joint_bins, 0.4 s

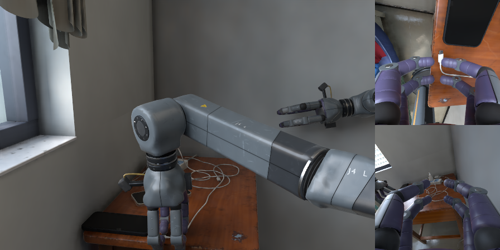R joints -10 54 -31 129 57 -7 85, 564 -48 925, 62 76 -18, 71 -65 -27, 29, tips 22 -25 176, 22 24 176, -22 24 176, -22 -24 176. L joints -22 24 22 115 39 -99 134, 402 492 748, 5 -15 -99, 76 -63 13, 13, tips 21 16 156, 22 -16 156, -22 -16 156, -22 15 156. Torso joints 664. Camera -128 812 1132, 81 -55 -21, -56 -83 0

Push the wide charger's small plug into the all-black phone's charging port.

127 127 129 128 127 127 128 50 128 128 128 128 128 128 128 128 128 128 128 128 137 135 111 122 114 119 144 8 129 125 127 128 133 126 128 132 127 128 124 127 128
